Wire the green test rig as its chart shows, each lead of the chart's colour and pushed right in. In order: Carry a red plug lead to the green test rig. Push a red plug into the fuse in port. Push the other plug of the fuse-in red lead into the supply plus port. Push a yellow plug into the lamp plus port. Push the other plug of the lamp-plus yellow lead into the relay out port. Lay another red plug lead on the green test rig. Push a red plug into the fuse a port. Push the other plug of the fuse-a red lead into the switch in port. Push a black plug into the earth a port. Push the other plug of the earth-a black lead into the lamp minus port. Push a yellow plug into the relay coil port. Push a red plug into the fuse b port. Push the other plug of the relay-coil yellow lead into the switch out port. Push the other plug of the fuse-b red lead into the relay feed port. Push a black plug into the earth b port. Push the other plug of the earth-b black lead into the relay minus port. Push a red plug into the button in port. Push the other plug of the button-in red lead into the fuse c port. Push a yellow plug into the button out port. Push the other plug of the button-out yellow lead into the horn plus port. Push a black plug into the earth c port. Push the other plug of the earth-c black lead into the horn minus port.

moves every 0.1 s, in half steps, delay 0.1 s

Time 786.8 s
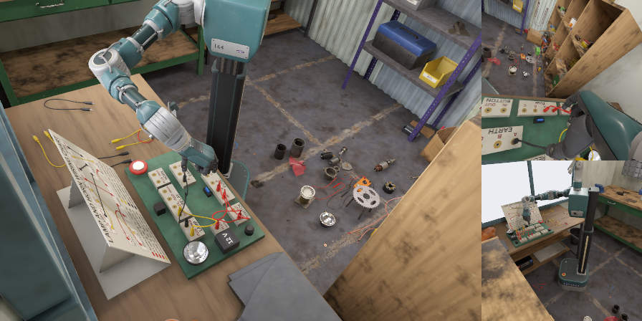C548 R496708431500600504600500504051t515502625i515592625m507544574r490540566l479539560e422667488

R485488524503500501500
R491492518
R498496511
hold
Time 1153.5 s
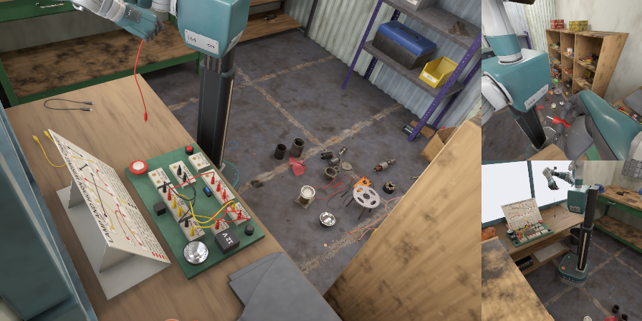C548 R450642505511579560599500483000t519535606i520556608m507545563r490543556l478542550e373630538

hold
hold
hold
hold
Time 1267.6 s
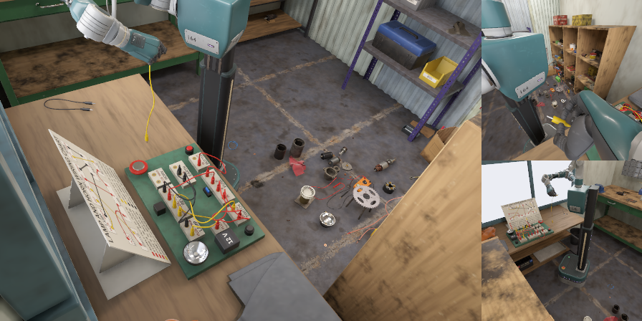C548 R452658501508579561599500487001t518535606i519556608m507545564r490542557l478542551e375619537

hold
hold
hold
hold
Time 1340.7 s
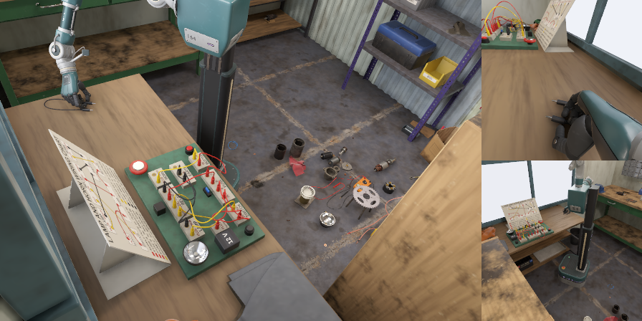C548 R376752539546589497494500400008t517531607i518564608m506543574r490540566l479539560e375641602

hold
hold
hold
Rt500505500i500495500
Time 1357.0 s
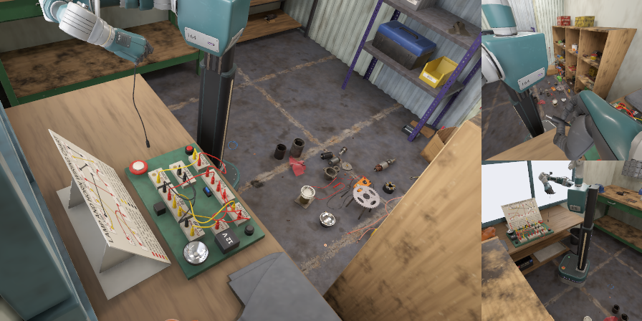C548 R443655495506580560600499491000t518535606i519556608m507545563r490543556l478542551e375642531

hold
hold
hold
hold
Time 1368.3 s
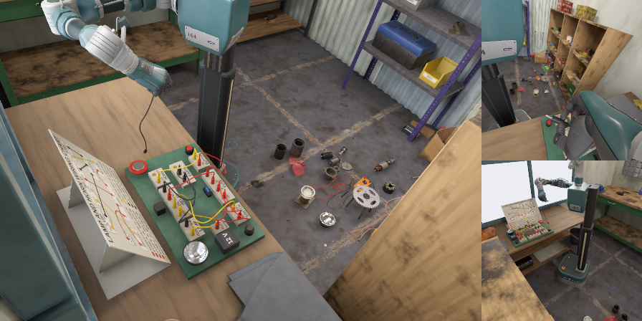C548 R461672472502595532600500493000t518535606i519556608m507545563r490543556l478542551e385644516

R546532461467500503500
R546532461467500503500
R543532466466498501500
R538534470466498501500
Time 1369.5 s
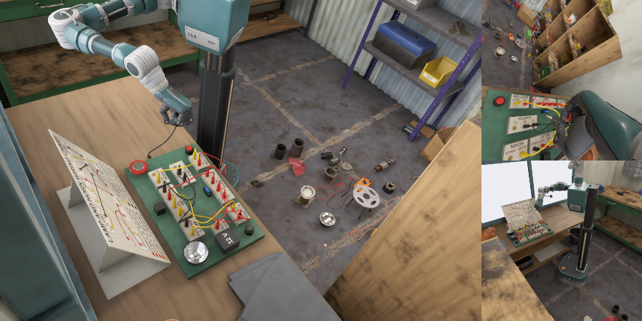C548 R477692454499595468600499495000t518535606i519556607m507545563r490543556l478542551e388654514

R507524496479500501500
R505522496481500500500
R506520498484498501500
R506518498484498501500
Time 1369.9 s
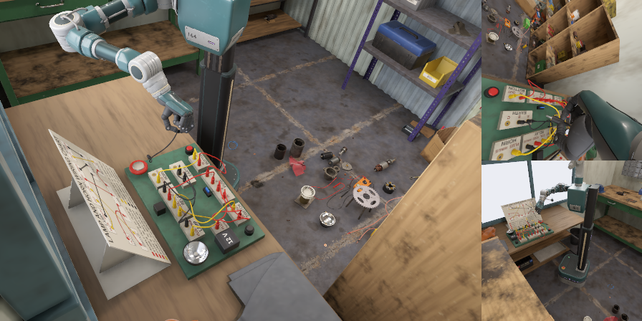C548 R478697452499590456600500496000t518535606i519556607m507545563r490543556l478542551e387657516

R506516500485500501500
R505514502490500501500
R503510501492500501500
R503510501492498501500
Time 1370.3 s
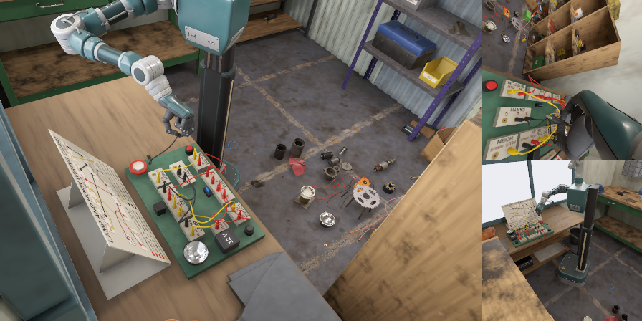C548 R478699452499586449600500497000t518535606i519556607m507545563r490543556l478542551e386660518

R503508501494500500500
R503506501494500500500
R503506501
R501506502496500501500
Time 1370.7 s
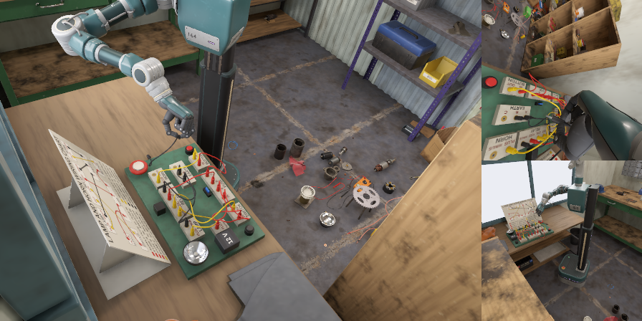C548 R478701452499584445600500497000t518535606i519556607m507545563r490543556l478542551e386662520

R503504501
hold
hold
hold
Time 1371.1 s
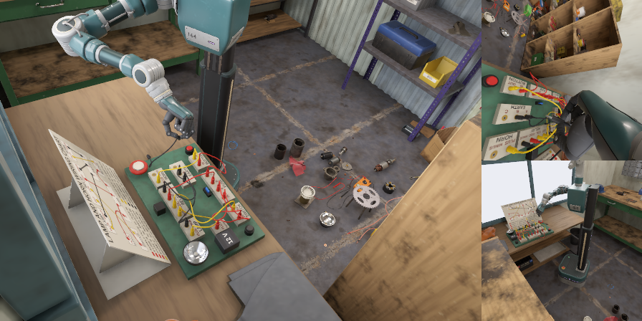C548 R478702452498583444600500497000t518535606i519556607m507545563r490543556l478542551e386663520

hold
R503500501498498501500
R501502502
R501502502496498499500
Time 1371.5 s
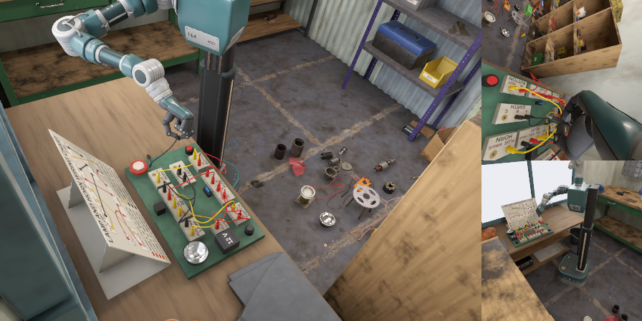C548 R478702451499583444600500498000t518535606i519556607m507545563r490543556l478542551e386663520

R503504501494498500500
R503506501491498499500
R501510502489496499500
R501512502487494500500
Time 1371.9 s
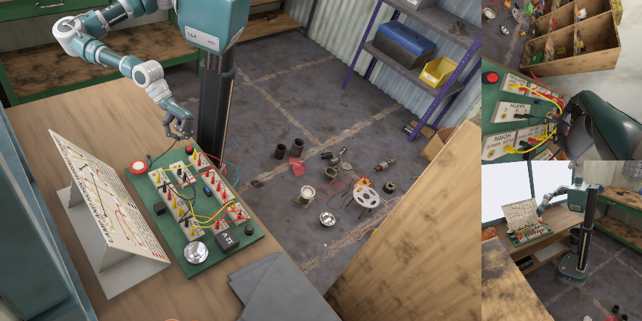C548 R478703451500580440600499499000t518535606i519556607m507545563r490543556l478542551e386664522

R501516504485494499500e492510520
R499524504481494500500
R498528505478492499500
R498534505477490500500
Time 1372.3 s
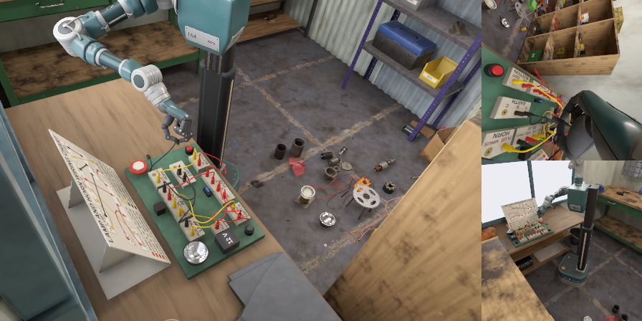C548 R477706451503572431600499504000t518535606i519556607m507545563r490543556l478542551e384667526

R498538505477490500500
R496542506477492500500
R496540506476492498500
R496540508476494498500
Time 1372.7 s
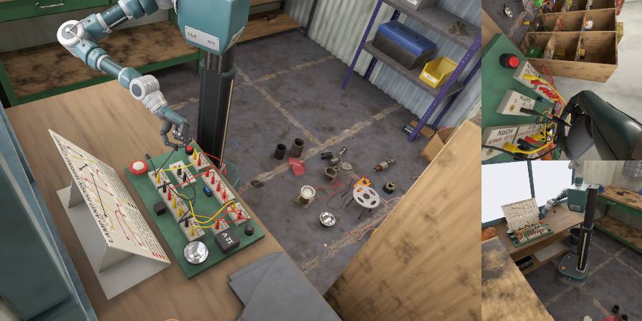C548 R476714452508560420599500510000t518535606i519556607m507545563r490543556l478542551e383674533

R500538506477496495500
R502540506481498494500
R502540506483500493500
R502536506485500494500
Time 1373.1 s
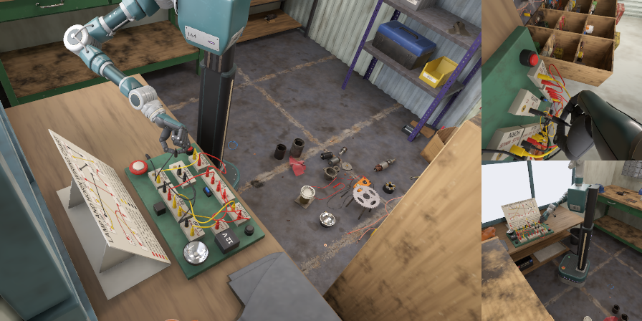C548 R476721453513547413599498513000t518535606i519556607m507545563r490543556l478542551e384681541

R502530506488500496500
R501522504490500497500
R501518504492502496500t500508497i502491495
R503512503
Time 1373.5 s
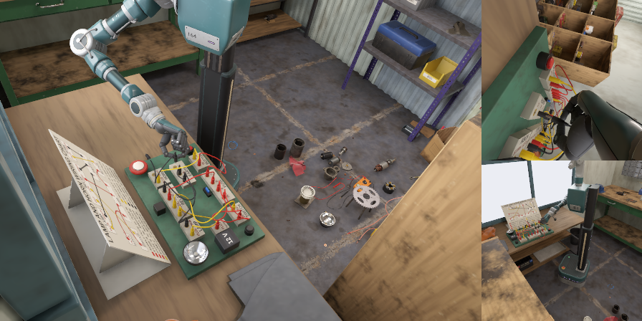C548 R476727453514539409599496513000t518535606i519556607m507545563r490543556l478542551e387687546

R503510503497500499500
hold
R501504502
hold
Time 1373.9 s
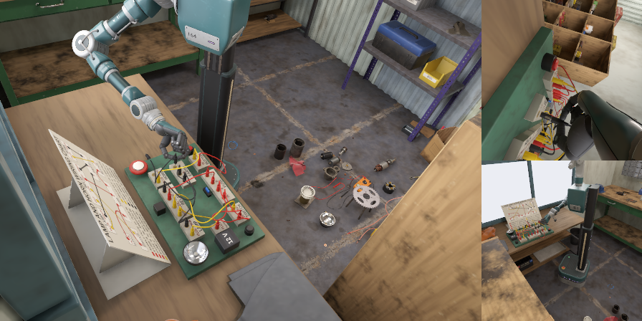C548 R476729454514537408599495513000t518535606i520555608m507545563r490543556l478542551e388689548

R503500501
hold
hold
hold
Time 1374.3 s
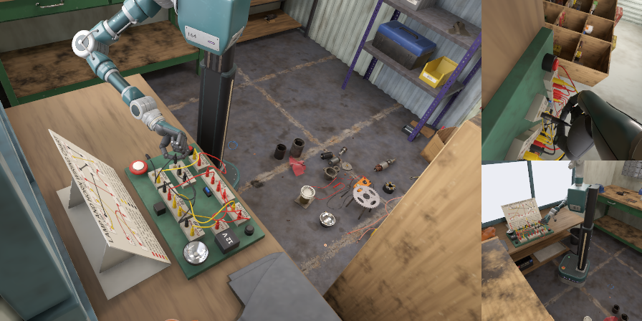C548 R476729454514538408599495513000t517535607i520555607m507545563r490543556l478542551e388689548

R503502501
R503506501e503508508
R501508504
R501508504501502497500i501493496
R503506501
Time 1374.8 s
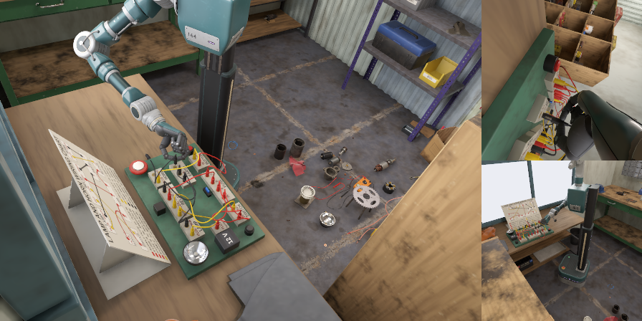C548 R476730454514538409599494513000t517535607i520555607m507545563r490543556l478542551e389691549

R504506501
R504504501
hold
hold
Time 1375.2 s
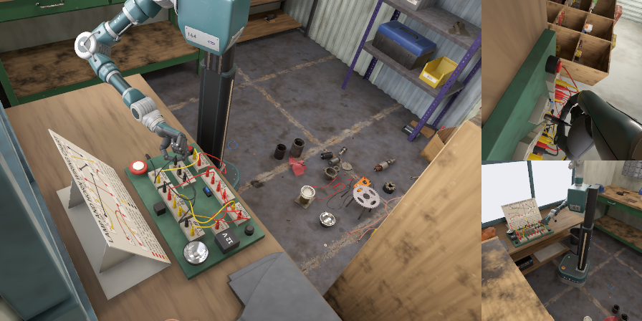C548 R476731454514538409599493512000t517535607i520555607m507545563r490543556l478542551e389692550

Rt501509495
hold
hold
hold
R502502499
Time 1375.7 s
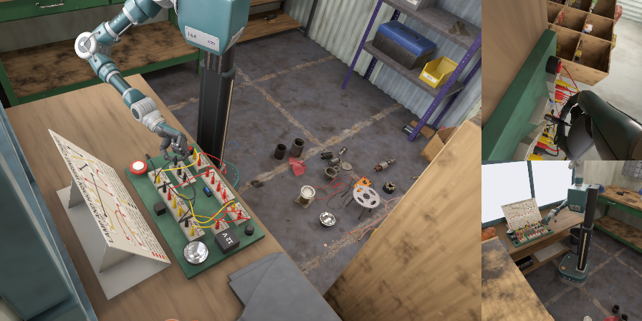C548 R476731454514538409599493512000t517535606i520555607m507545563r490543556l478542551e389692550

R502504499
R502504499
R502504499
hold
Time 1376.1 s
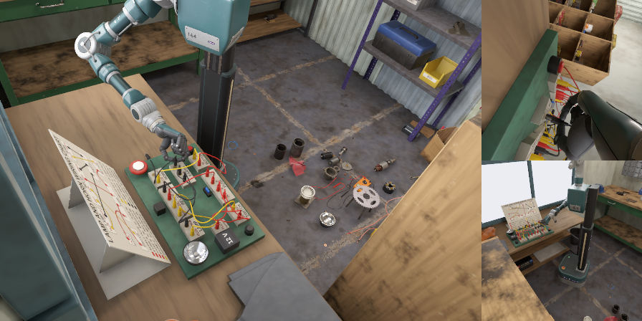C548 R476732454514538409599493512000t517535606i520555607m507545563r490543556l478542551e389691549

R503504501t502509495i500493496
R503504501
R503506501
R503500501
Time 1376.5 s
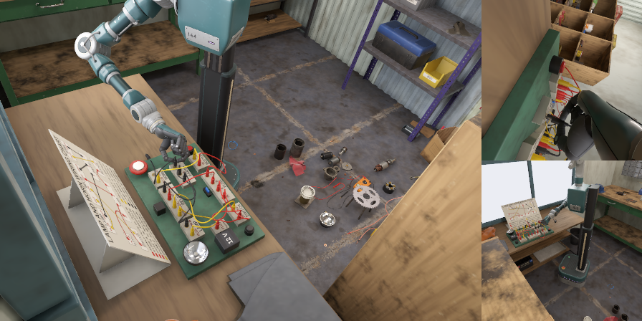C548 R476732454514538408599493512000t517535606i519555607m507545563r490543556l478542551e389691549

hold
hold
hold
hold
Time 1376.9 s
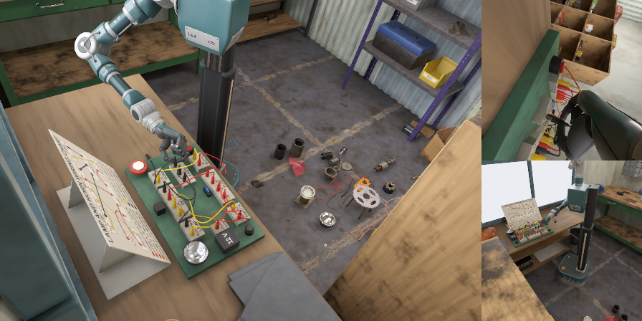C548 R476732454514538409599493512000t518535606i519555607m507545563r490543556l478542551e389691549

hold
R504496501
R503494501
hold
R499496503
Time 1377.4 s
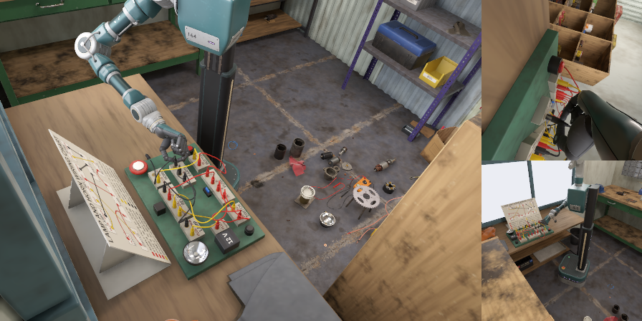C548 R476732454514538409599493512000t518535606i519555607m507545563r490543556l478542551e389691549

R499498504
hold
R501500504
hold
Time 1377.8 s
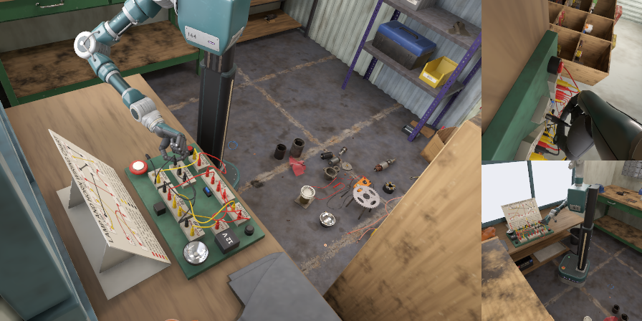C548 R475731454514538409599493512000t518535606i519555607m507545563r490543556l478542551e389691550

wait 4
R503500501
R503502501
hold
R503502501
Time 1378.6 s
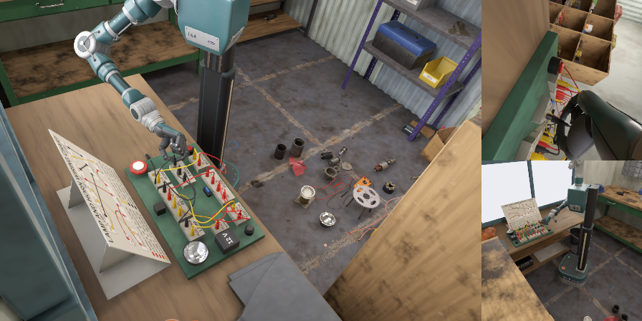C548 R475732454514538409599493512000t518535606i519555607m507545563r490543556l478542551e389691550

R503502501
R501504502
R501504502
R501504502
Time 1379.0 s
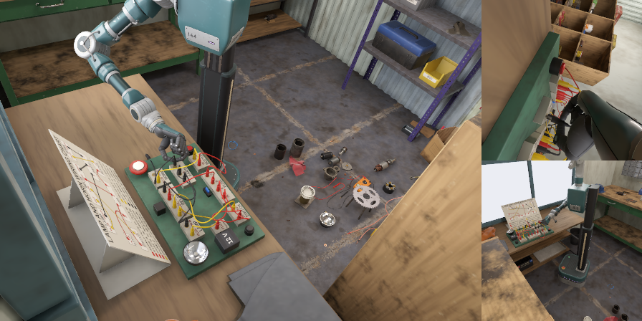C548 R475733455514538409599493512000t518535606i519555607m507545563r490543556l478542551e389691550

hold
R504502501
R503504501
R503506501
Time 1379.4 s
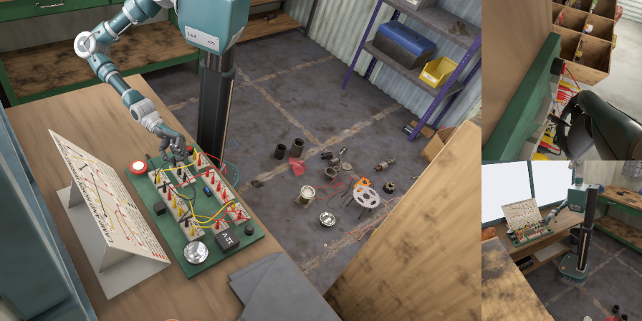C548 R475733455514538408599493512000t518535606i519555608m507545563r490543556l478542551e389691550

hold
R503500501
hold
hold
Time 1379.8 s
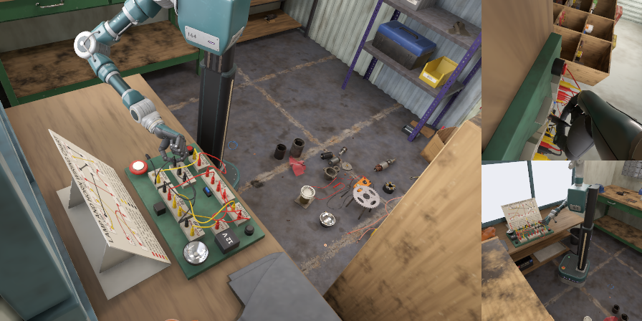C548 R475733455514538409599493512000t518535606i519555608m507545563r490543556l478542551e389691550

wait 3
R504500501
R504502501t502511495i502492496
Rt502511494
Rt502512494i502490495
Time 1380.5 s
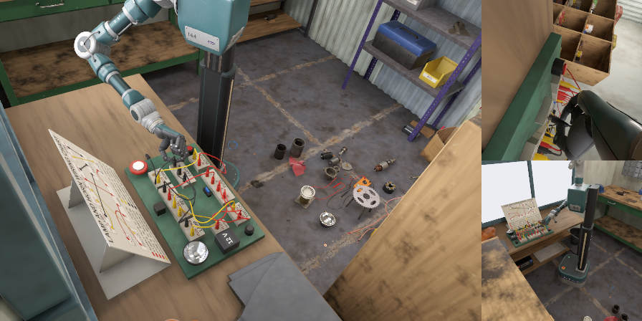C548 R475733455514538408599493512000t518535606i519555608m507545563r490543556l478542551e389691550

hold
hold
hold
R500504500t502512493i498488493
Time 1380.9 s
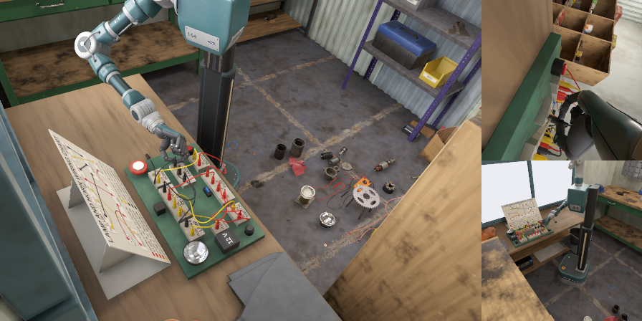C548 R475733455514538408599493512000t518536606i523555609m507545563r490543556l478542551e389691550

R500506500i499488492
Rt503513493
hold
Rt504514492i503489493
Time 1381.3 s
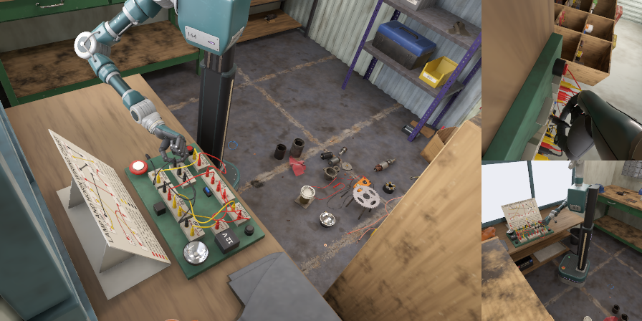C548 R475734455514538409599493512000t518535607i518555608m507545563r490543556l478542551e389691550

hold
hold
hold
Rt501507497i501494497
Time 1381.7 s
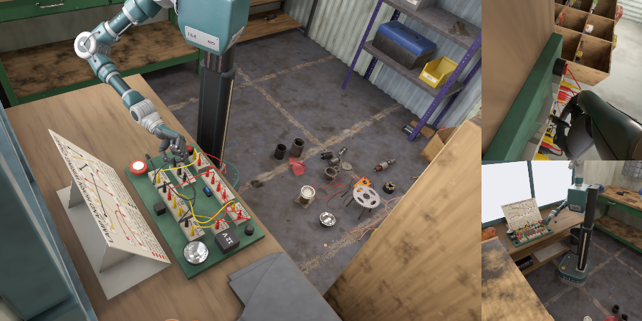C548 R475734455514538409599493512000t519535606i519555608m507545563r490543556l478542551e389691550

Rt499500500i500499500
Rt500499500i500501500
Rt500498500i499502500
Rt501497500i500503500
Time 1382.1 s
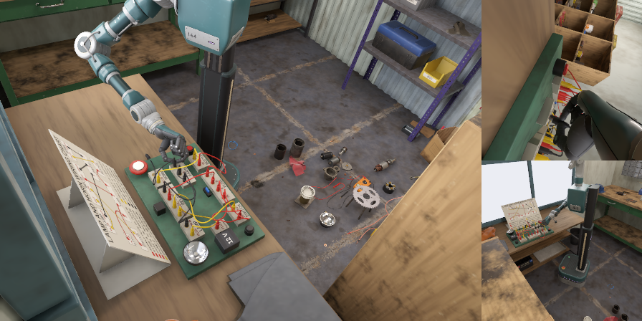C548 R475734455514538409599493512001t518535606i518556608m507545563r490543556l478542551e389691550

Rt500496500i499503500
Rt500495501i499507500m500499504r500499504l500500502
R503498501t499498500m500498507l500499503
Ri500503499m500498507r500498507l501498506
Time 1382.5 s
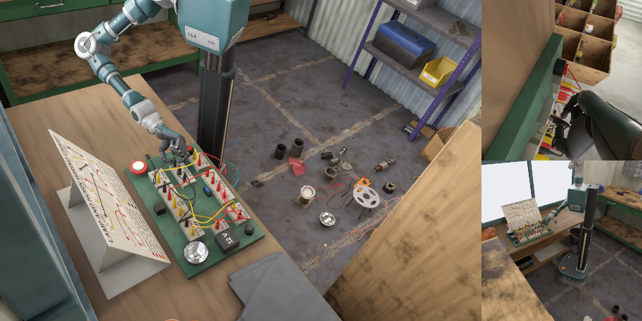C548 R475734455514538409599493512008t519530607i518562608m507544565r490542558l478541552e389691549

Rm500500506
Rm500500505r500501503l500500503
Rr500500502l500500502
Rr500500502
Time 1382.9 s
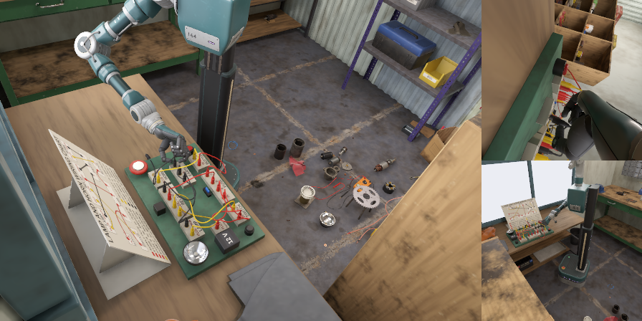C548 R475734455514538409599493512008t518530606i518563608m507543574r490541564l479540558e389691550

hold
Rr500499501l500500501
R502500499501500502500r500499501
R504500499504498505500
R505498496506498506500l500499501
R507498496506498506500
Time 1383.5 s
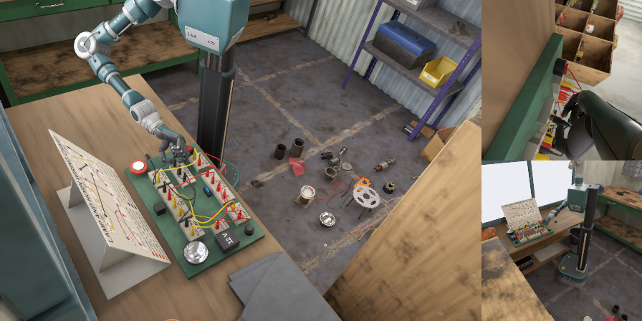C548 R475734454514540409599495513008t518530606i518563608m507543574r490540566l479540559e389690548

R505498496506498506500
R506500498507496508500
R506500498
R504500499501498504500
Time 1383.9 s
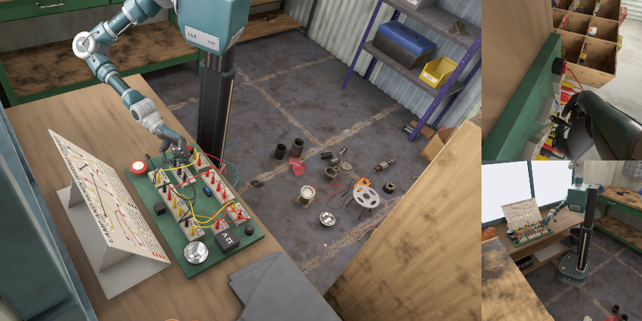C548 R475734453513545412599499515008t518530606i518563608m507543574r490540566l479539560e388689545

hold
hold
hold
R504498499t500503500i500498500
Rt500505500i501495500
